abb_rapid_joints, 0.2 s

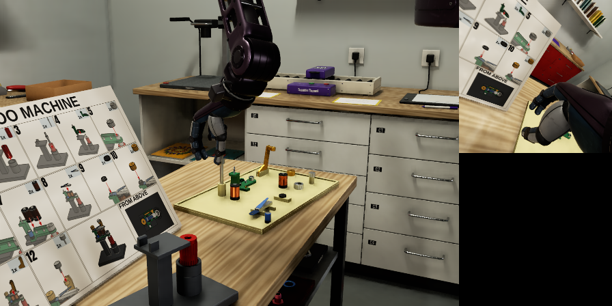R joints 95 28 -147 119 -138 76 -17, 414 -199 151, 2 0 -100, 64 -77 1, 29, tips 12 18 104, 20 60 106, 6 60 105, -8 34 55, -18 33 50. Torso joints 882. Base. Camera 435 683 402, -6 -96 -27, -100 7 0
MoveAbsJ [95.0,28.4,-147.5,119.5,-137.6,76.2,-17.1], vmax, fine, tool0;
g_MoveTo 29.1;
Set_thumb [12.5,18.2,104.4];
Set_index [20.2,60.0,105.6];
Set_middle [5.5,59.6,105.3];
Set_ring [-7.9,33.9,55.2];
Set_little [-17.6,32.9,50.2];
Set_torso [882.3];
Set_base [0.0,0.0,0.0];

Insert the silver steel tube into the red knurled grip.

MoveAbsJ [95.5,39.8,-148.3,121.0,-142.8,75.4,-22.8], vmax, fine, tool0;
g_MoveTo 29.3;
Set_thumb [12.6,18.0,104.4];
Set_index [20.1,59.3,105.6];
Set_middle [5.1,59.4,105.3];
Set_ring [-7.9,34.0,55.2];
Set_little [-17.5,33.0,50.2];
Set_base [-0.1,0.0,0.0];
